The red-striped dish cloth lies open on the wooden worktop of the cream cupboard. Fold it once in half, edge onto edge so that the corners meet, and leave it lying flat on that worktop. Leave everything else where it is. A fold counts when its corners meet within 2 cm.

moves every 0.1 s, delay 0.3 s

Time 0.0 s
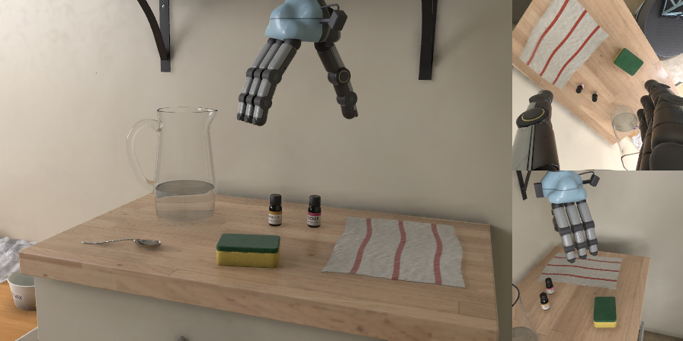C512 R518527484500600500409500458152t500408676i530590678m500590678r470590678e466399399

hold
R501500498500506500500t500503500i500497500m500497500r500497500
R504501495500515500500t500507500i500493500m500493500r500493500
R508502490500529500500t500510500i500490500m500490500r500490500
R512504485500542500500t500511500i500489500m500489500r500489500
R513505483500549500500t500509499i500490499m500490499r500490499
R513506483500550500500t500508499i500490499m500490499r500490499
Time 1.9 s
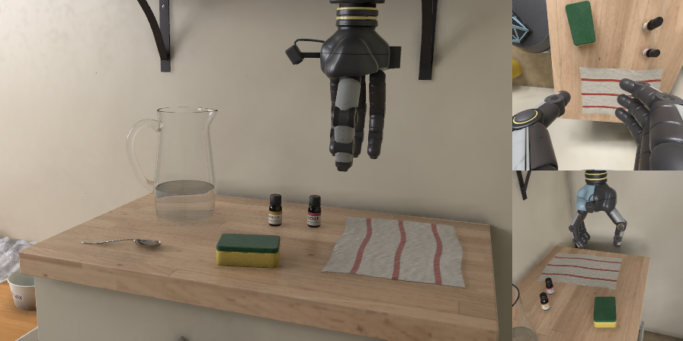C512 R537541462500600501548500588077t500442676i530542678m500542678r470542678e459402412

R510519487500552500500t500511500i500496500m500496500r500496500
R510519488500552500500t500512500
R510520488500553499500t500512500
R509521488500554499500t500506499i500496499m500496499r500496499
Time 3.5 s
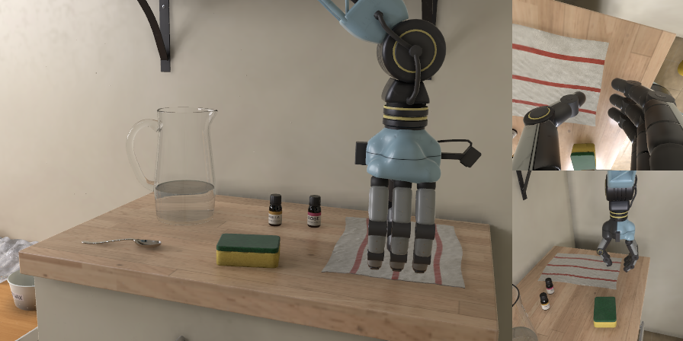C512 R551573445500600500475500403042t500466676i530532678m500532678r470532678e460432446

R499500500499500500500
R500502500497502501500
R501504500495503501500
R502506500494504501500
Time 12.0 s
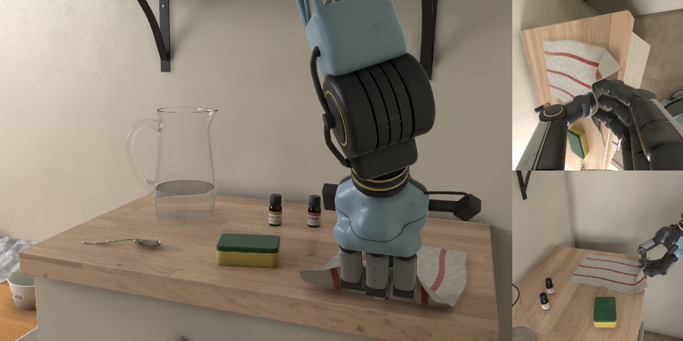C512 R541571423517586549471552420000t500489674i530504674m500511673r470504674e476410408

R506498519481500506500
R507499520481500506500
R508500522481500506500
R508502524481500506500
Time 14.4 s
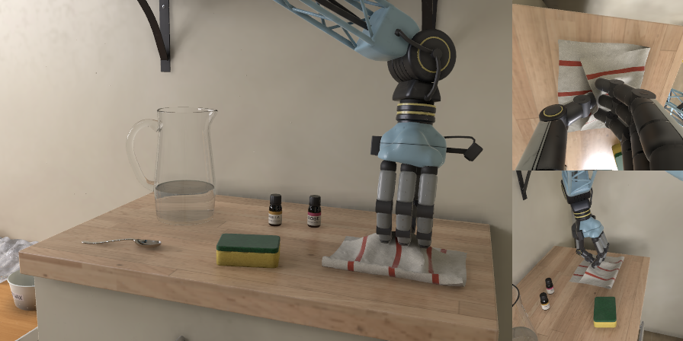C512 R560575468493598482464481409000t500488675i530504674m500511673r470504674e463457458

R503501504501502499500
hold
R500501500
hold
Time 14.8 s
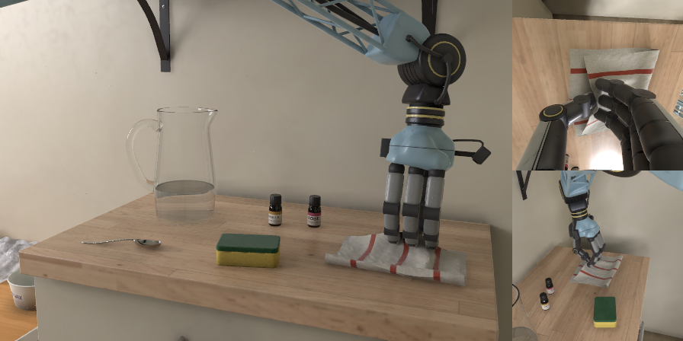C512 R564576471493598484459483410000t500488675i530504674m500511673r470504674e466460457

R500500500
hold
Rt500493501i500512504m500505505r500512504
R500499500500499500500t500488501i500515504m500510506r500515504
R500499500500498500500t500483502i500517504m500516507r500517504
R502499504502499499500t500485501i500514502m500514503r500514502
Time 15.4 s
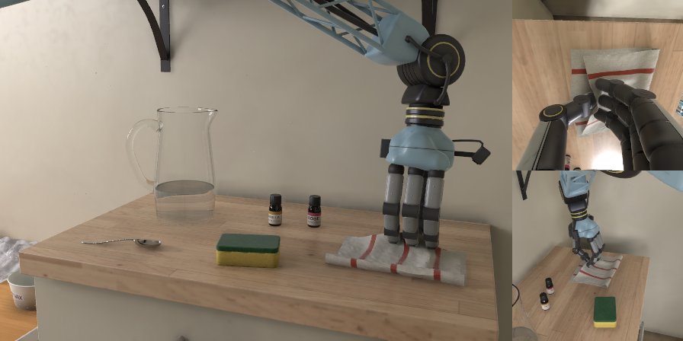C512 R564576471493599484459483410000t500488675i530504674m500511673r470504674e466460457

R503500508505500498500t500488501i500513501m500511500r500513501
R505500511507500497500t500492500i500510500m500507499r500510500
R506499513508500497500t500496500m500504499
R506499514508500497500
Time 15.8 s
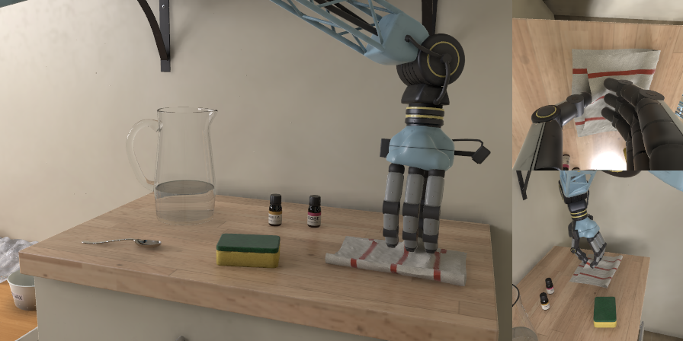C512 R564576472494599486460485410029t500473676i530522678m500525680r470522678e466459457

R506500514507500497500
R505499514505500498500
R505495512
R503487508504500498500
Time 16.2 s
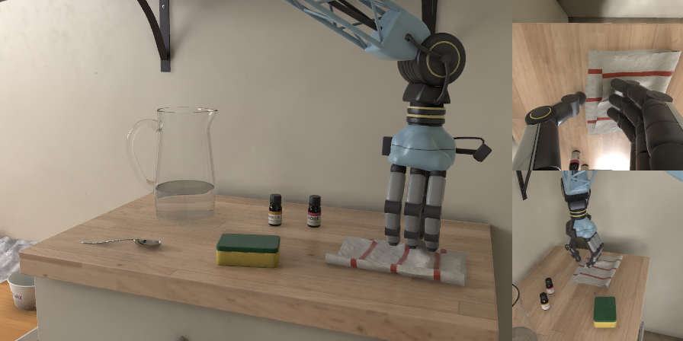C512 R567576478498600497460497409040t500468676i530530678m500530679r470530678e467456455

R501479502507500496500e491479497
R495473488510500495500e484464493
R488472474511500495500e483452485
R484472464509500496500
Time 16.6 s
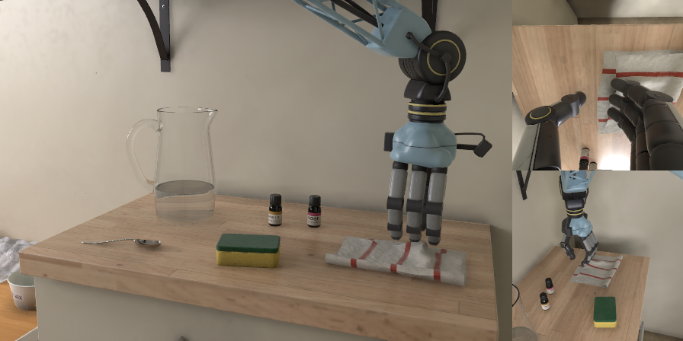C512 R569573482501600503460503409040t500468676i530530678m500530678r470530678e466452454

R482474460505500498500
R482478459503500499500
R482481457
R481482455
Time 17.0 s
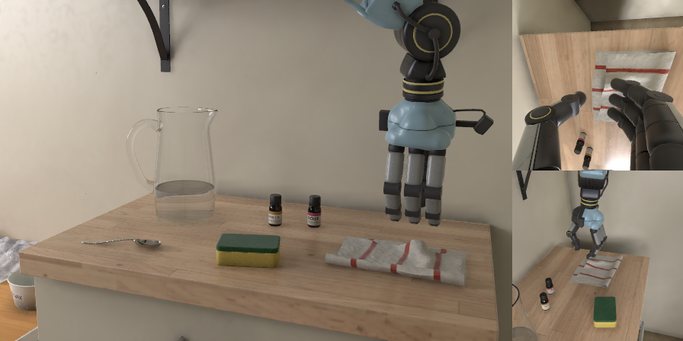C512 R564561471508598517460519410040t500468676i530530678m500530678r470530678e459432446

R480484456
R481486458
R483488460
R486491468
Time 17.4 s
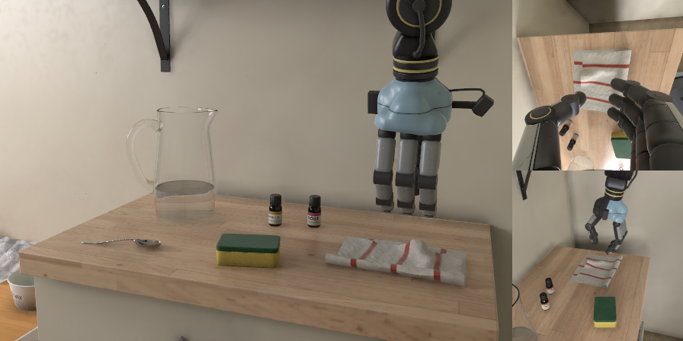C512 R556553453509598520461522411040t500468676i530530678m500530678r470530678e455417436

R490494477
R495497488
hold
hold
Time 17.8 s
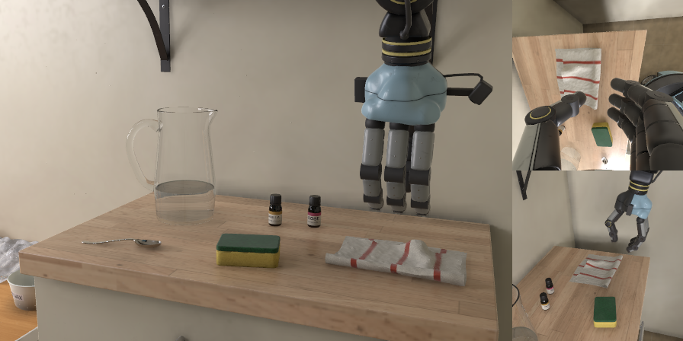C512 R549549438509598520461521411040t500468676i530530678m500530678r470530678e452409429

hold
R505502509499490500500
R511504520497479499500t500496500i500504500m500504500r500504500
R516509530495469497500t500495500i500505500m500505500r500505500
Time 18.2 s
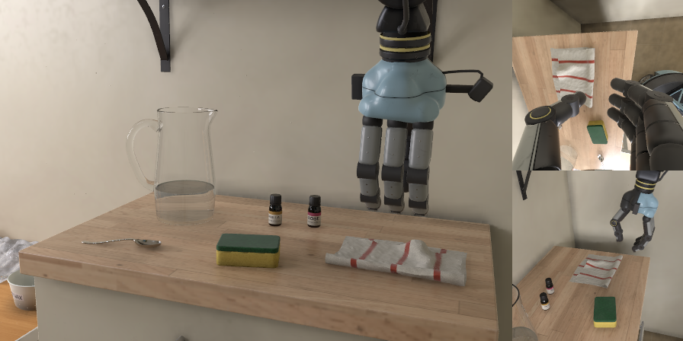C512 R548548436508598519461521410040t500468676i530530678m500530678r470530678e452409429

R518513537494461497500
R519517537494457497500e519527515
R519520535494457496500
R516522533494457496500
